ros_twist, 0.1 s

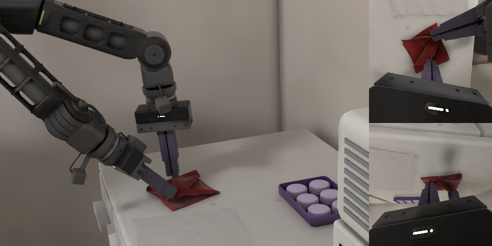R 625 -34 884, 69 8 -72, -25 96 -13, 2. L 654 42 896, 7 1 -100, -93 37 -7, 2. Camera 400 -1142 1413, 22 92 -33, 96 -26 -7

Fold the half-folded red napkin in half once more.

right_twist: {linear: {x: 0.000, y: 0.000, z: 0.000}, angular: {x: 0.00, y: 0.00, z: 0.00}}
right_gripper: {position: 0.004}
left_twist: {linear: {x: 0.031, y: -0.021, z: 0.045}, angular: {x: 0.01, y: -0.11, z: -0.61}}
left_gripper: {position: 0.003}
